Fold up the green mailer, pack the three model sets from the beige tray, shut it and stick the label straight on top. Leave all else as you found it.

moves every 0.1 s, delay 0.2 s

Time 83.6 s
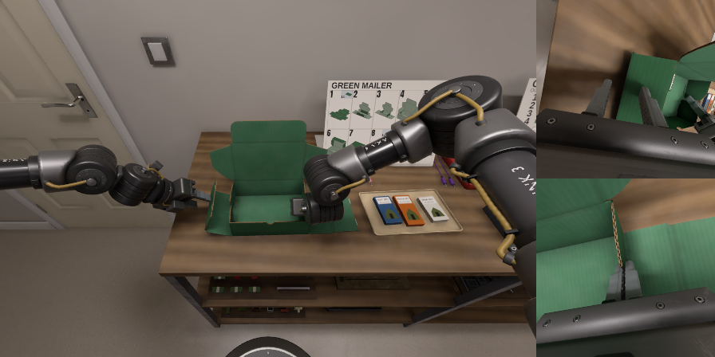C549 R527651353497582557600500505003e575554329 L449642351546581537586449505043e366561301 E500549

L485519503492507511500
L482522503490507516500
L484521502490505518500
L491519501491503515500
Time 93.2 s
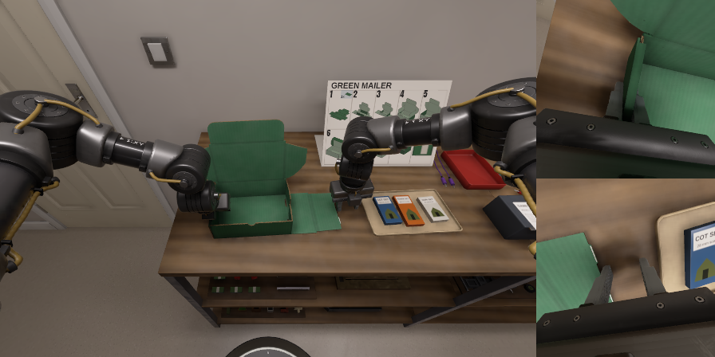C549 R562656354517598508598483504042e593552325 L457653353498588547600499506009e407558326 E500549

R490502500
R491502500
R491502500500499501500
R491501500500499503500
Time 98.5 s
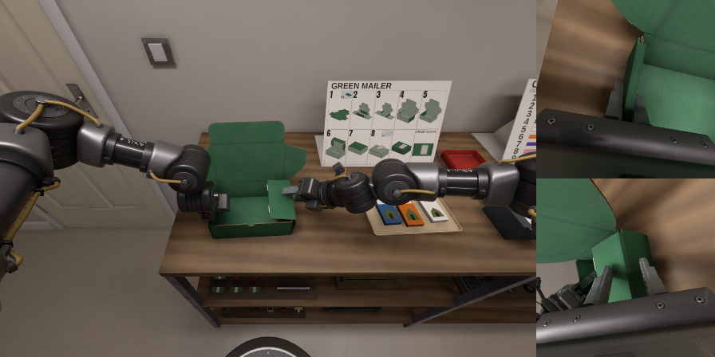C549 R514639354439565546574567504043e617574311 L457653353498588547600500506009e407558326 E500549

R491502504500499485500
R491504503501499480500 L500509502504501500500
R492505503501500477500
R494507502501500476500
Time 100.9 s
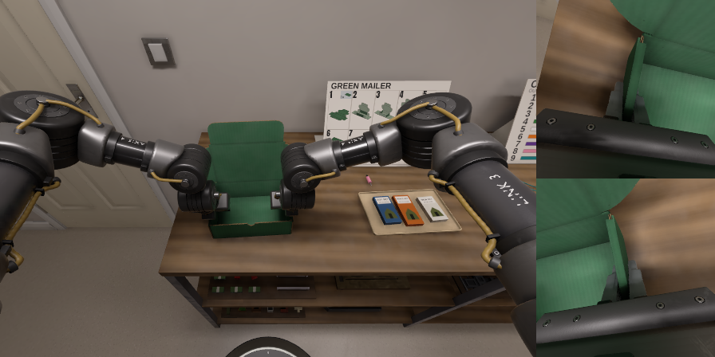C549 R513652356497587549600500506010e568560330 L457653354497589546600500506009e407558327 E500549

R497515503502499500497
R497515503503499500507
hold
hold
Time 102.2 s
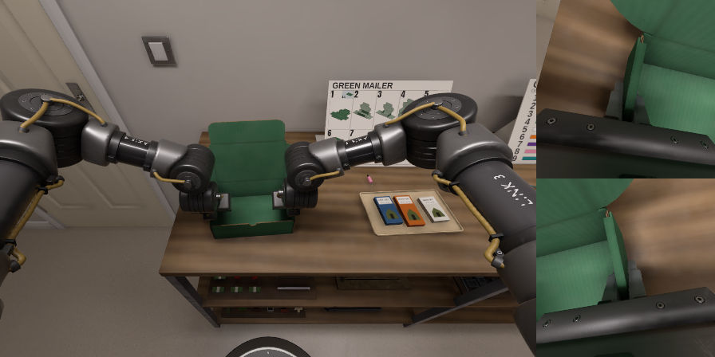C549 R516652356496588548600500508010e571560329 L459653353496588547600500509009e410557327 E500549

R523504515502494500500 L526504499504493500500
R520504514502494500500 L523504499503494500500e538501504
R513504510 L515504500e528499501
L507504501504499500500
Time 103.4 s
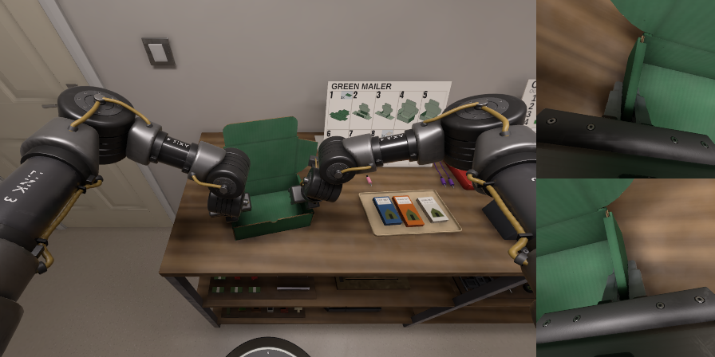C549 R526653362490587547598500521015e586559327 L470653351490588546598500521019e428558330 E500549

R499495501 L500495501e507489501
R499497500501500500500 Le504494500
hold
L500501500
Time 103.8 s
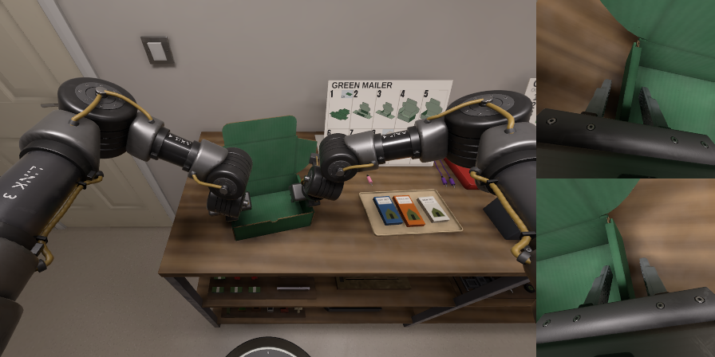C549 R525651362490587549598500520044e587558326 L470651351489587548598500521043e430555329 E500549

hold
hold
hold
R501500499 L500500499
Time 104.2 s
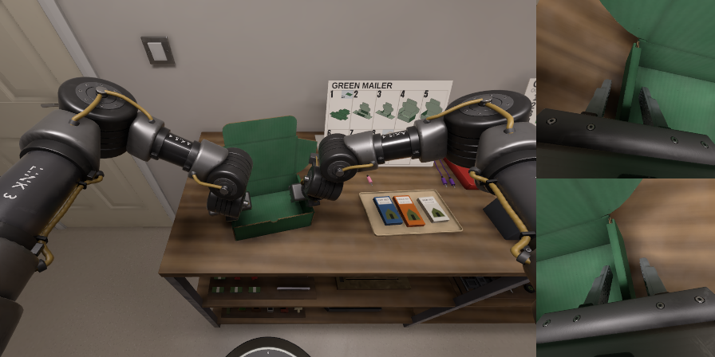C549 R525651362490587549598500521044e586558326 L470651351489587549598500521043e430554329 E500549

L500500499
R501501499 L500500499
hold
hold
hold
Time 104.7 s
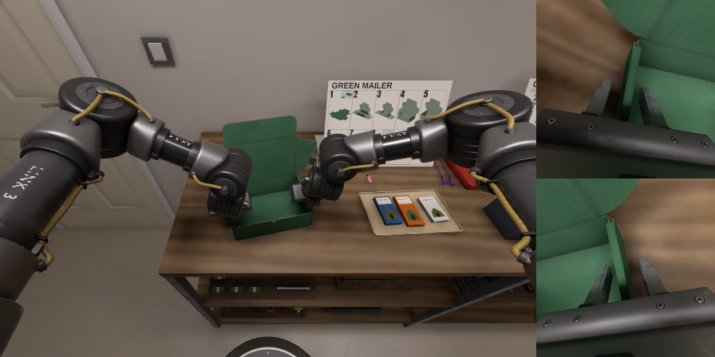C549 R526651362490587549598500521044e587558326 L470651351489587549598500521043e430555329 E500549

R501480490500500500523e501482500 L501481490e512473500
R504460481e506466499 L502461480e523445497
R512451478500499500500e513460496 L500451477500504501500e516439494
R523457480498499499500 L498454481499509503500
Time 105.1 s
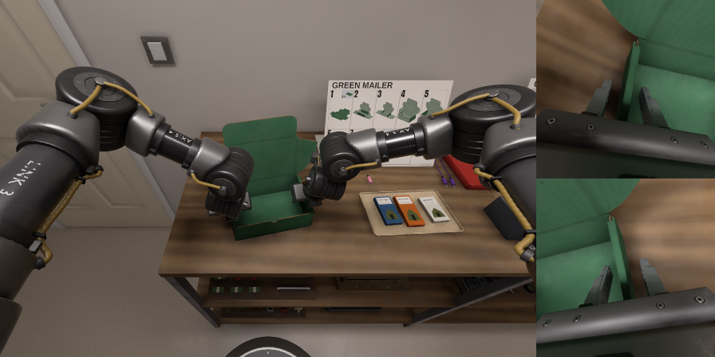C549 R526646359490587549598500521045e587556325 L471646348490587549598500521043e432551329 E500549

R536470488496500499500 L495463491498517504500
R547484496495500499500 L492474500497522505500
R554493500495500499500 L490480505497525505500
R556496499496501499500 L491481505497525506500e455492493
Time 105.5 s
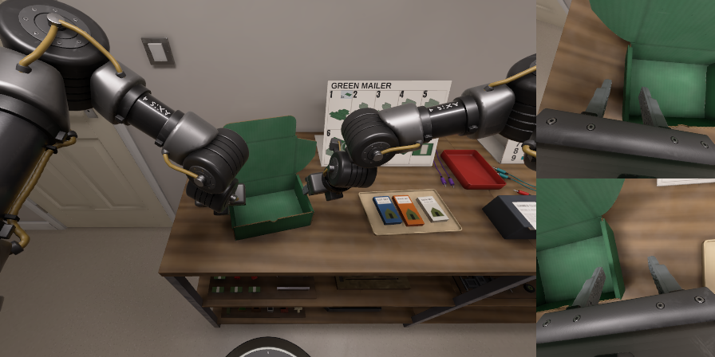C549 R537630353490588546598500521067e596541324 L469629343495587549600504504043e432530328 E500549

R556498497497502499500 L492479503497525506500
R556500496498502499500e546500467 L491479503497526505500
R555502497499502500500e543503465 L491481504498525505500
R556502498499503500500 L490481505498525505500
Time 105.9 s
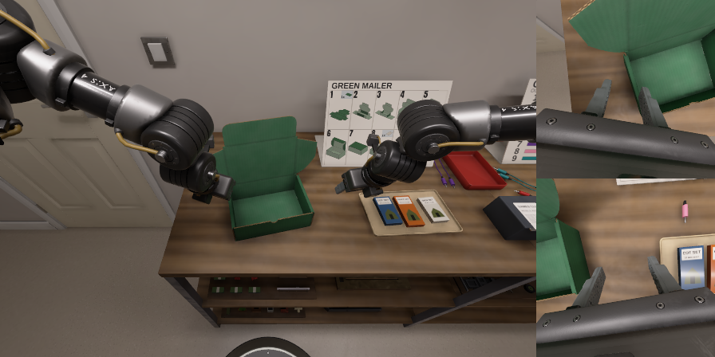C549 R560629352491591542598500520067e618541311 L465620345504589545594512468043e415525324 E500549

R555501499499503500500 L491481505497525505500
R555501498499502499500 L491481505497526505500
R554501498499502499500 L491481504497525505500
R554502498498502500500 L490481503497525505500
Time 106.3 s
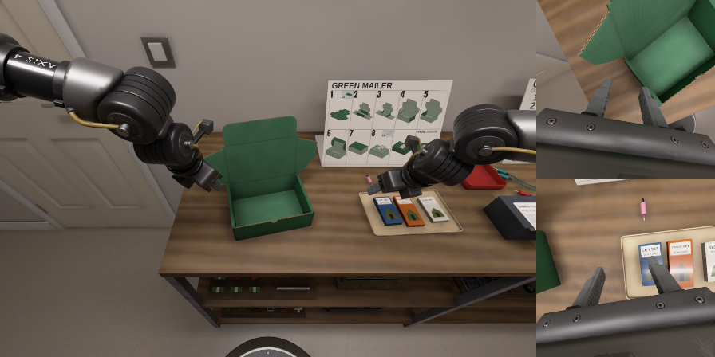C549 R583630351493591540599500517067e635542296 L462612347513591539575516436043e399522318 E500549

R554502498498503500500e521503467 L489481504497525505500
R554502498e517501470 L489483506496525505500
R555502497499502499500 L489486512494524504500
R555505498499502499500 L488490520490522502500e502495499
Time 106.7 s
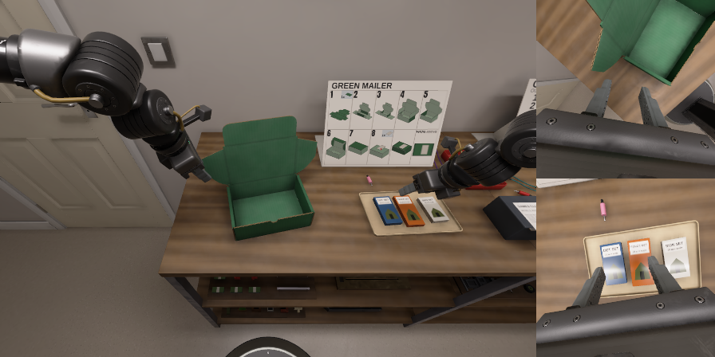C549 R606630351494592539599500514067e646545282 L458604348519594529547517413043e390519312 E500549

R544516499499502500500 L490499533484514498500
R533527500499502500500 L493507540481506496500
R518522500 L496509529487501497500
R507509501 L499504513495500499500
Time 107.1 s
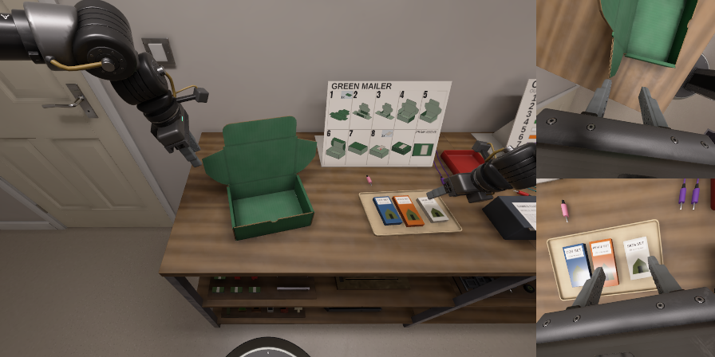C549 R626635350495593537599500511067e651547272 L453602359524597507523501403043e390518313 E500549

hold
hold
hold
L500500501
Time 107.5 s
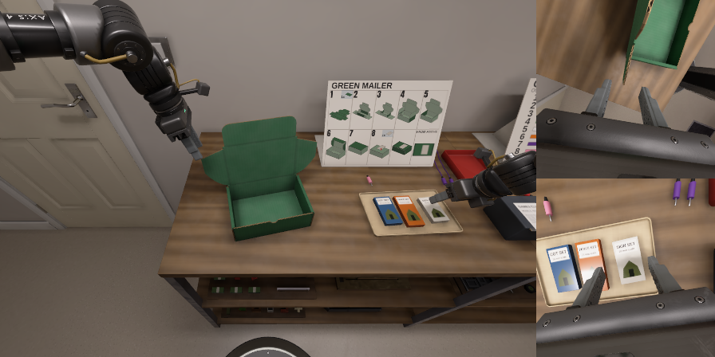C549 R629639350496593537599500511067e651549271 L453604363526597498522492403043e397521316 E500549

hold
R500502502 L500500502
L500500501
hold
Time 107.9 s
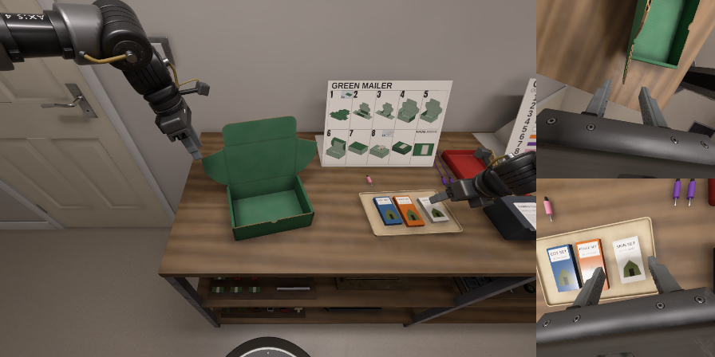C549 R629639350496593537599500510067e651549271 L453604363526597499522493403043e396521316 E500549

hold
hold
R502514502
R503528503500499500500
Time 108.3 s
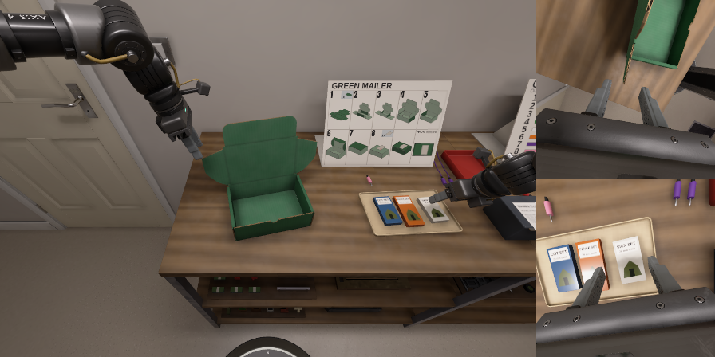C549 R629639350496593537599500510067e651549272 L453604364526597499522493403043e397521316 E500549

R503532503
R502526502
R501521501
R500517500
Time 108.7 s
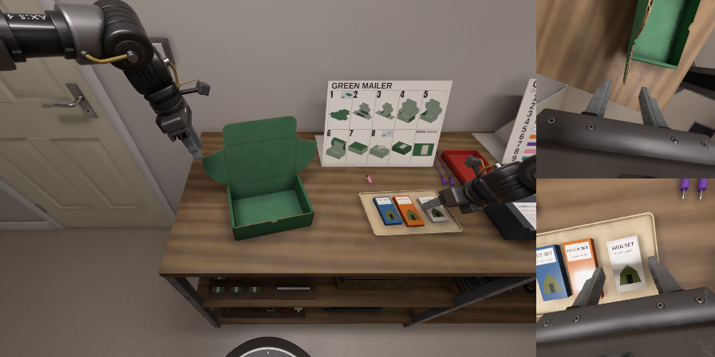C549 R630649351496593537599500511067e650553275 L453604364525597499522493403043e397521316 E500549

R499509500
hold
R500500500
hold
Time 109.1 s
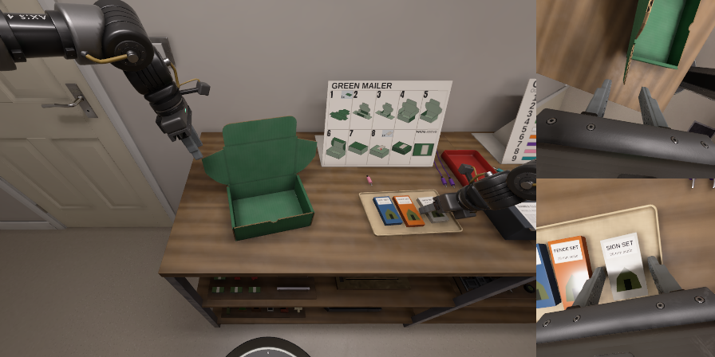C549 R630655352496593537599500511067e649556277 L453604364526597499522493403043e397521316 E500549

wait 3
R499499498
R499498498
hold
hold
R500500500
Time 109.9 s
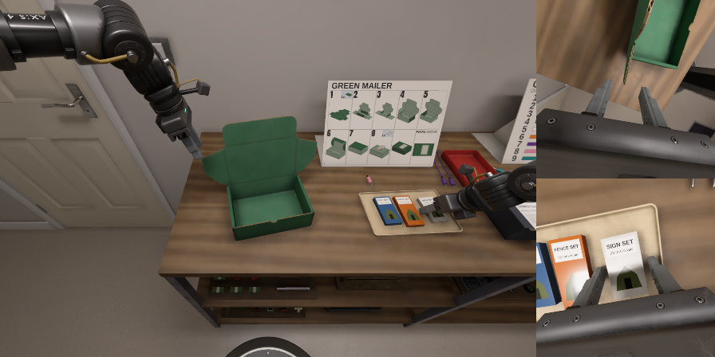C549 R630655351496593537599500511067e649556276 L453604364526597499522493403043e397521316 E500549

hold
R500500500500500500460
R500500500500500500460
R500500500500500500460
R500500500500500500460
R500500500500500500490
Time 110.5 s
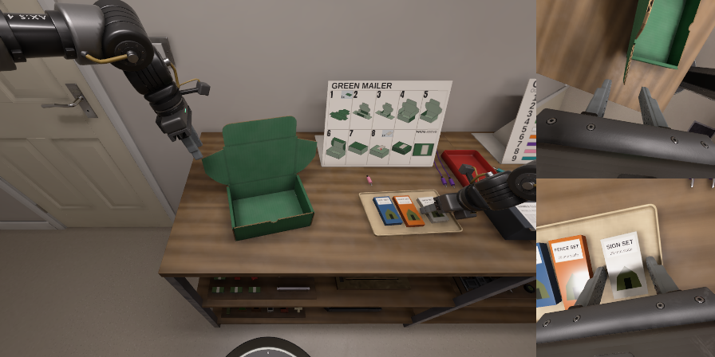C549 R630655351496593537599500511055e649556276 L453604364526597499522493403043e397521316 E500549

R500500500500500500490
R500500499500500500490
R500500499500500500490
R500496500
R499486500
R492480500500501500500
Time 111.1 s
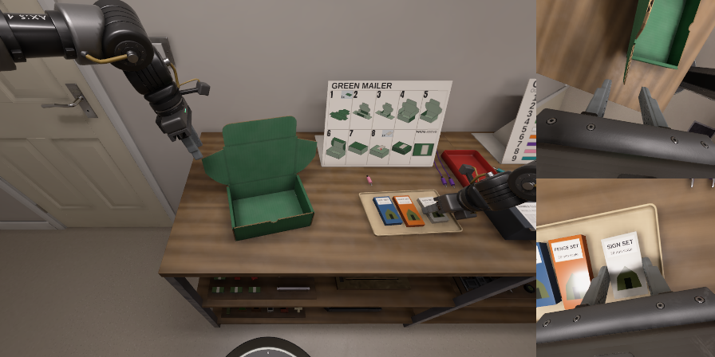C549 R630655351496593537599500511050e649556276 L453604364526597499522493403043e397521316 E500549

R478485499500502500500
R464492498500503500500e494494513
R457498497500503500500
R461502498500503500500
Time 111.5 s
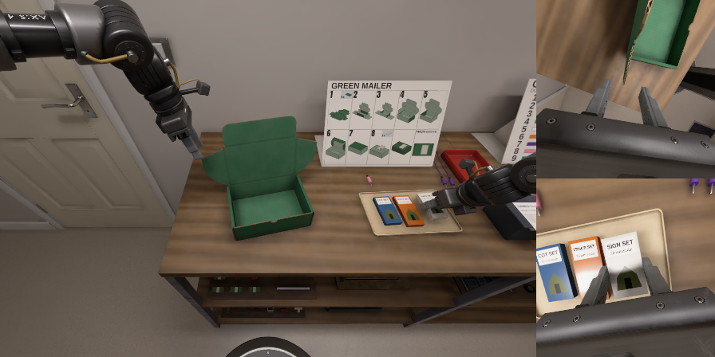C549 R624649351496593537600500509050e649553276 L453603364525597499522493403043e397521317 E500549

R472507498
R484509499500502500500
R493506499500501500500
R498502499
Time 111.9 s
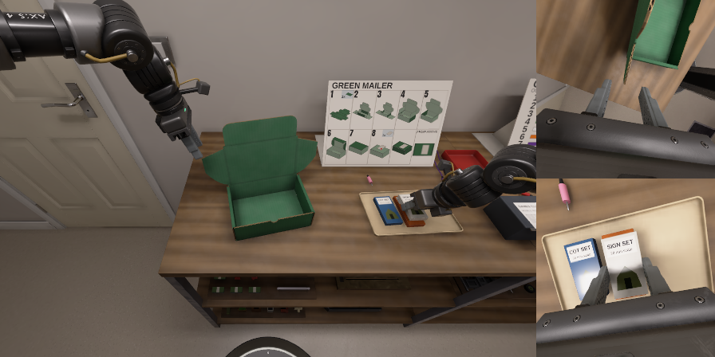C549 R610650350498593538600500506050e646553282 L453603364526597499522493403043e397521316 E500549

hold
hold
R500500500500500500514
R500500500500500500512
hold
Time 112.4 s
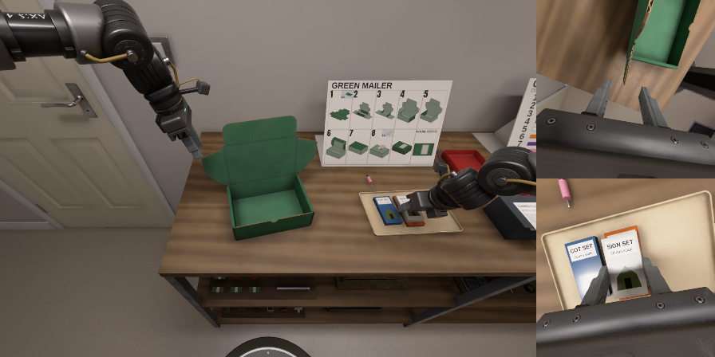C549 R609651350498593538600500505050e645554284 L453603364526597499522493403043e397521316 E500549

hold
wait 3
R501503500
R501506500
R501508500
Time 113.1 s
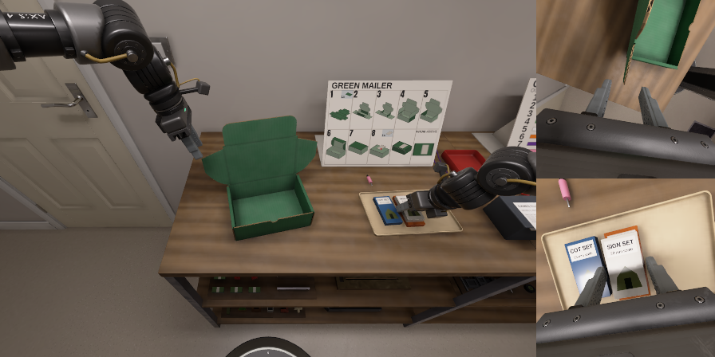C549 R609651350498593538600500505062e645554284 L453603364526597499522493403043e397521316 E500549

R502510500
R502511500
hold
hold
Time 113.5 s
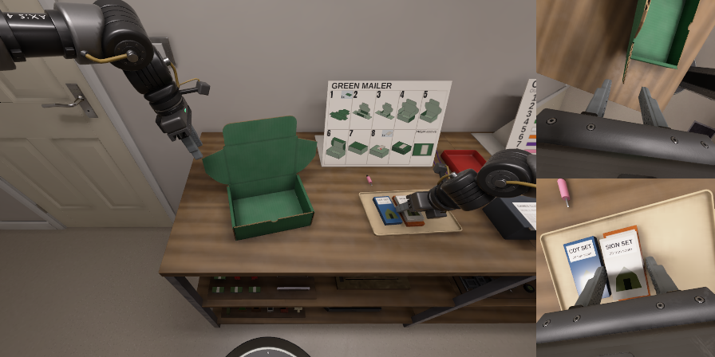C549 R610652351497592538600501505062e645555284 L453603364526597499522493403043e397521317 E500549

R502504500
R503498500
R503497500
R503498500
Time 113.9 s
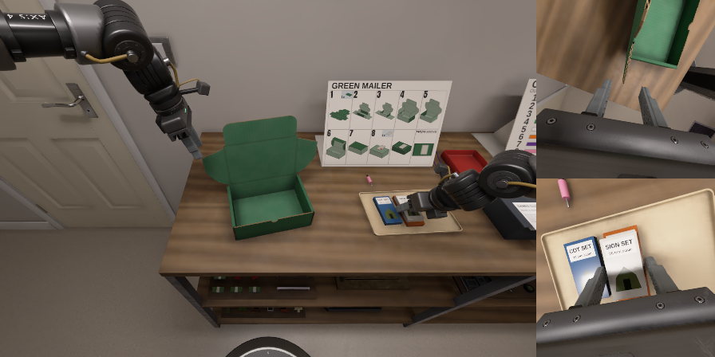C549 R610652350496592538600502505062e646555283 L453603364526597499522493403043e397521317 E500549

R502501499
R501505500
R501508500
R500510500
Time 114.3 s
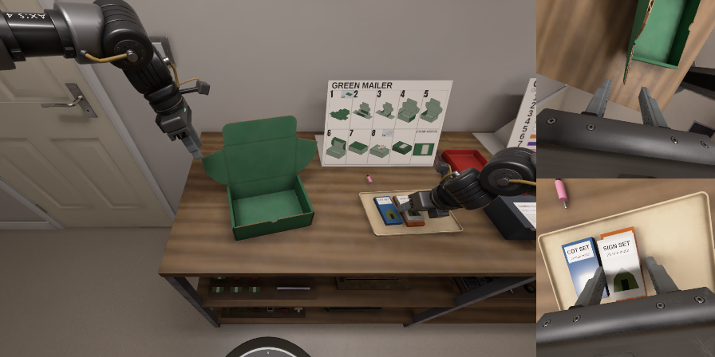C549 R611652350498593538600500505062e645554283 L453603364526597499522493403043e397520316 E500549

R500511500
hold
hold
R501503500
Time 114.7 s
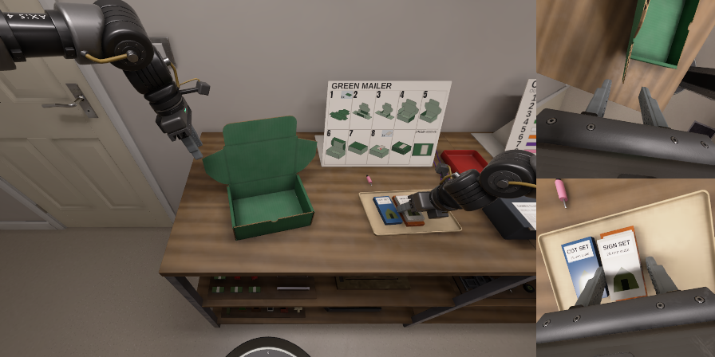C549 R611652351497592539600501505061e646555283 L453603364526597499522493403043e397521317 E500549

R500497500
R499496500
R497497501
R497501499
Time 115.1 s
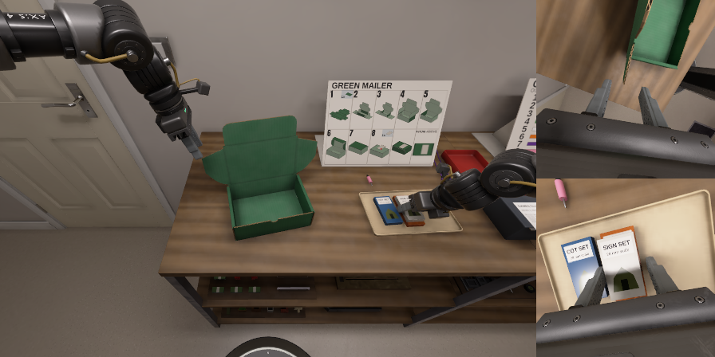C549 R611652350497593537600501505062e646554282 L453603364526597499522493403043e397521316 E500549

R499503499
R501504499 L501500501
R501502500 L501500501
hold
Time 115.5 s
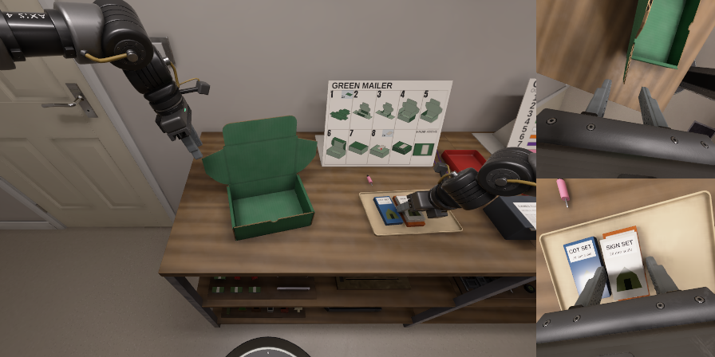C549 R610652350498593538600500505062e645555284 L453603364526597499522493403043e397520317 E500549

R500502500
L499500500
R500502500500500499516
Re499497503
hold
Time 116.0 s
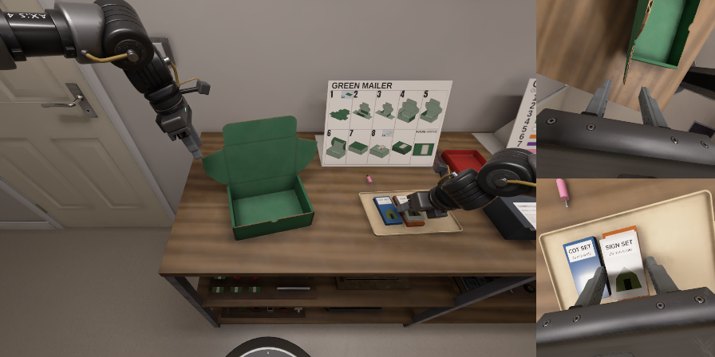C549 R610652350498593538600500505062e645555283 L453603364526597499522493403043e397520317 E500549

hold
R501502500
hold
hold
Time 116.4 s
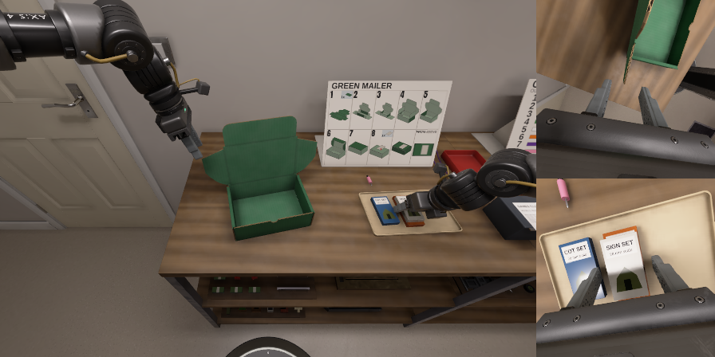C549 R610652350498592538600500505078e645554284 L453603364526597499522493403043e397521316 E500549

hold
R501500500
R501498500
R504496500
R508497500500500500500
R508498500 L500500499
hold
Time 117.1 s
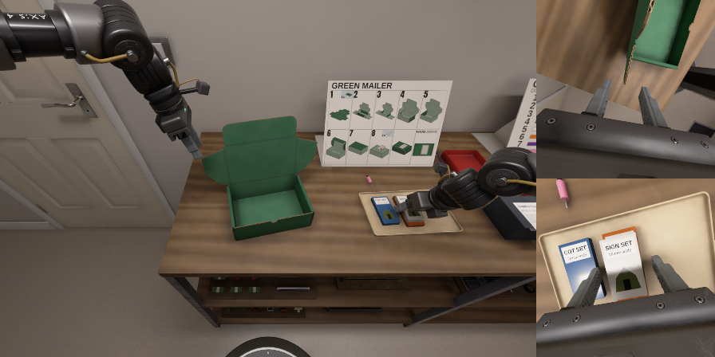C549 R610651350499593538600500505078e645554283 L453603364526597499522493403043e397521316 E500549

hold
R501500500
hold
R500501500
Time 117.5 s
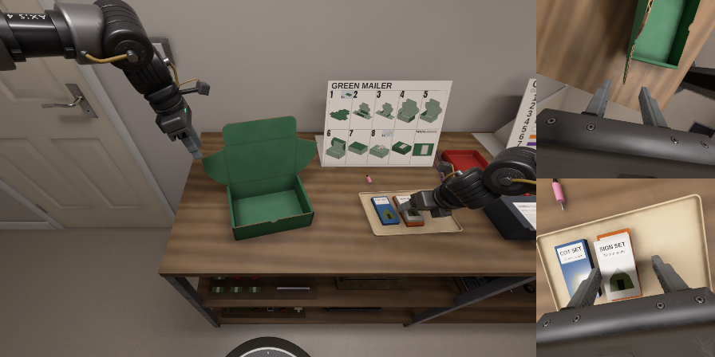C549 R612651350498593538600500505078e646554282 L453603364525597499522493403043e397521316 E500549

R499504500
R499507499
R500509499
R500509500
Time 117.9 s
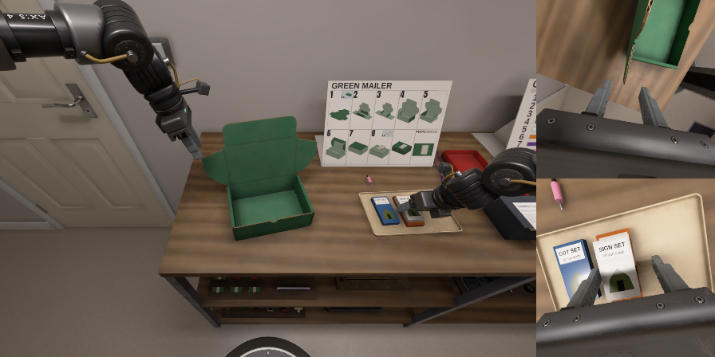C549 R612652350498593538600500505078e646554282 L453603364526597499522493403043e397521316 E500549

R499506500
hold
hold
hold
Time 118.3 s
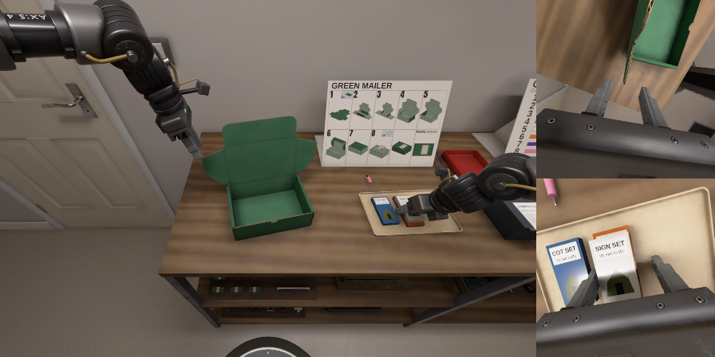C549 R612655350498593538600500505078e645556283 L453604364526597499522493403043e397521316 E500549

R500500500500500500460
R500500500500500500460
R500500500500500500460
R500500500500500500460
R500500500500500500490
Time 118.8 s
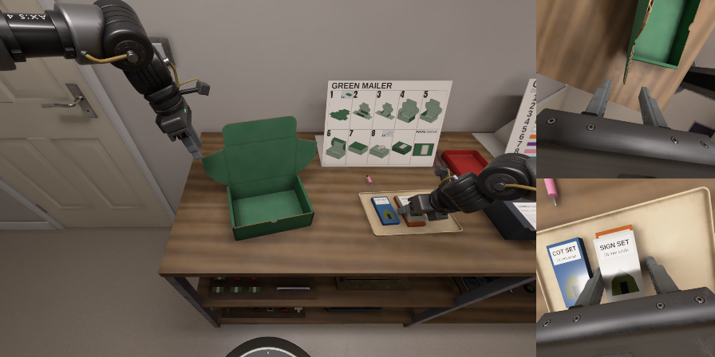C549 R612655350498593538600500505055e645556283 L453604364526597499522493403043e397521316 E500549

R500500500500500500490
R500500500500500500490
hold
R500494500
R500484500
R490481500
R475486499500499500500
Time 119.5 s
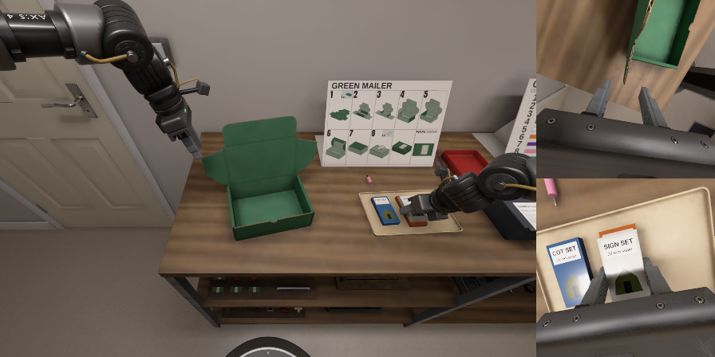C549 R612654350498593537600500505051e645555283 L453604364526597499522493403043e397521316 E500549

R462493500500498500500
R457498502500497500500e482496526
R462503502499497500500
R473508501
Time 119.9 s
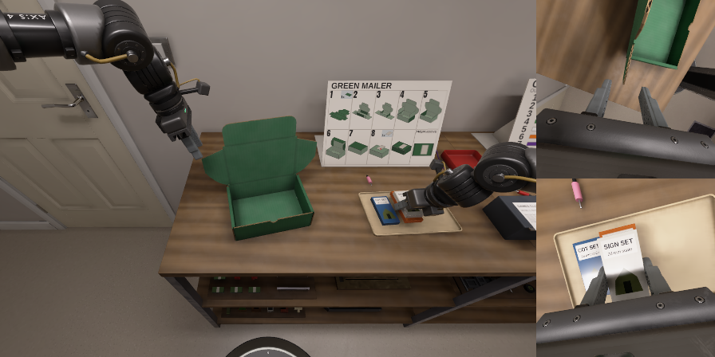C549 R603649350498593538600500506051e643553286 L453603364525597499522493403043e397521317 E500549

R486509499
R495505499
R500501500
hold
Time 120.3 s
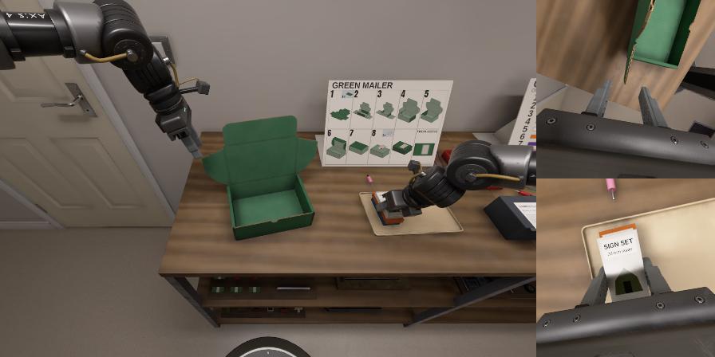C549 R592651350497593537600500509051e638553294 L453603364526597499522493403043e397520316 E500549

hold
hold
hold
R500500500500500500516
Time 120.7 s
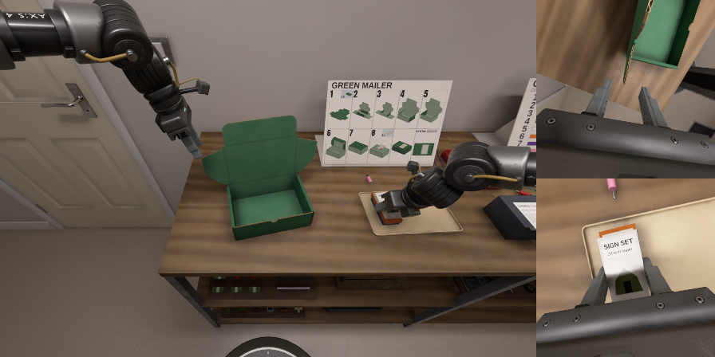C549 R591651351497593537600500509051e637554295 L453603364526597499522493403043e397520316 E500549

hold
hold
hold
hold
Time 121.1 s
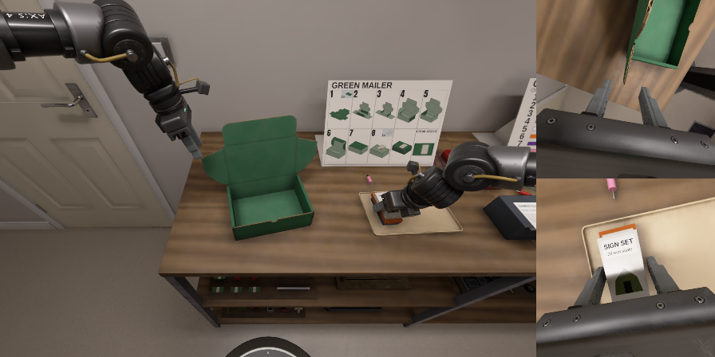C549 R591651351497593537600500509067e637554294 L453603364526597499522493403043e397520316 E500549

hold
R500502500
R500505500
R500508499
R500508499
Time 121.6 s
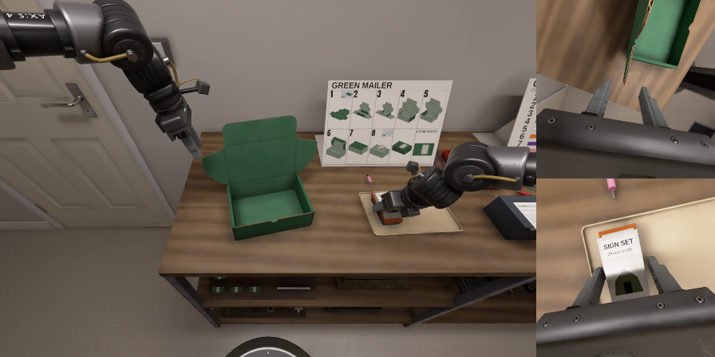C549 R591652351497593537600500509067e637554295 L453603364526597499522493403043e397520316 E500549

R500506500
hold
hold
hold
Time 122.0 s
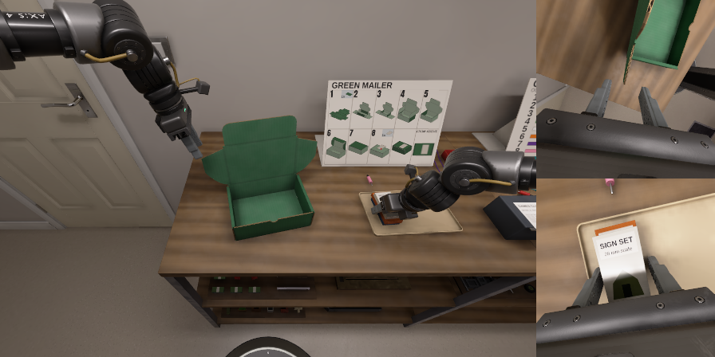C549 R591655350497593537600500509067e637556295 L453603364526597499522493403043e397520316 E500549

R500500500500500500460
R500500500500500500460
R500500500500500500460
R500500499500500500460
R500500499500500500490
R500500500500500500490
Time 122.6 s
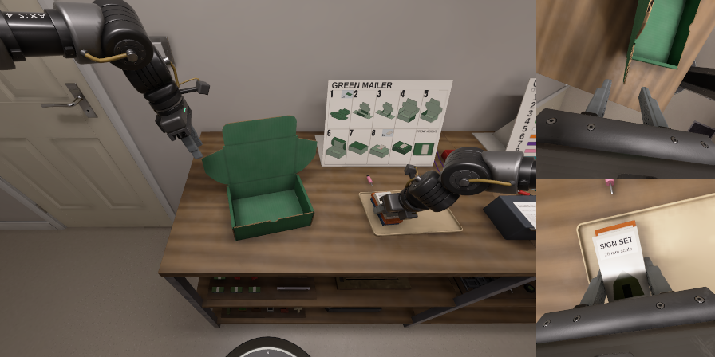C549 R591655351497593537600500509052e637556295 L453603364526597499522493403043e397520316 E500549

R500500500500500500490
hold
R500495500
R500486500
R500473500
R500462499
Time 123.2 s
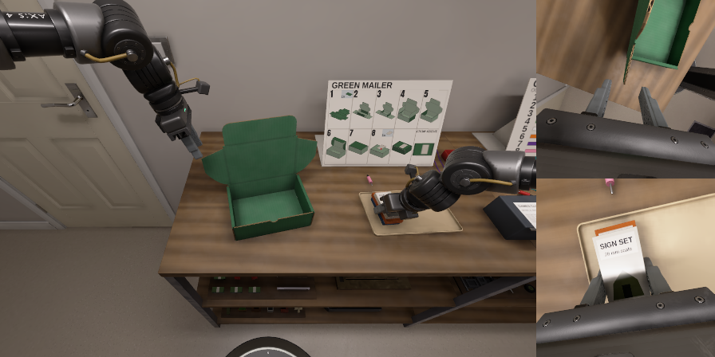C549 R592653350497593537600500509051e637555295 L453603364526597499522493403043e397520316 E500549

R495456500500499500500
R488454501e495471504
R474460504500498500500
R457476507500497500500
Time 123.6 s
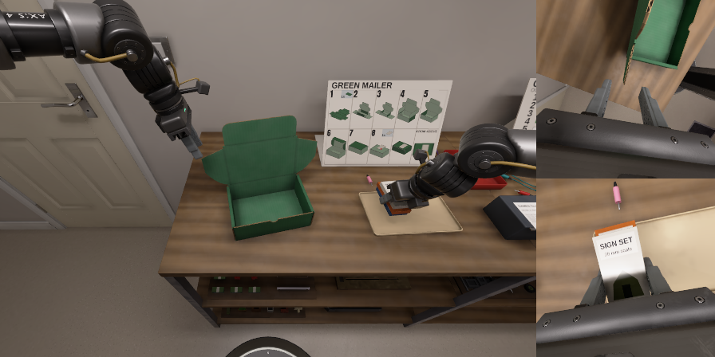C549 R590638350496593537600500510051e639548293 L453603364525597499522493403043e397521316 E500549

R445488508500496499500
R441494508499496499500
R440496508500496500500e453491537
R441497507500496501500
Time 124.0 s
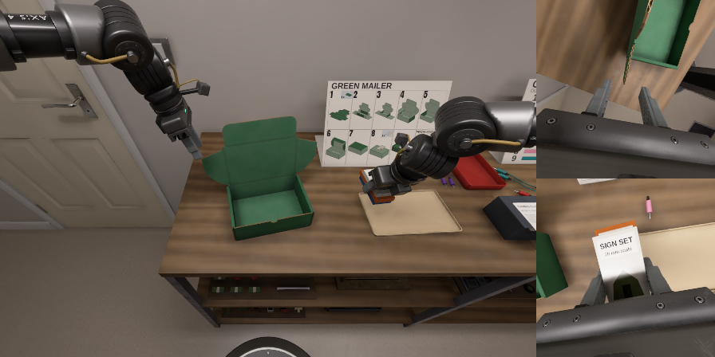C549 R572629353495593537599500514051e629541302 L453604364525597499522493403043e397521316 E500549

R441497506500496501500
R442498503500496500500
R441500501
R442502498501498500500e445499521
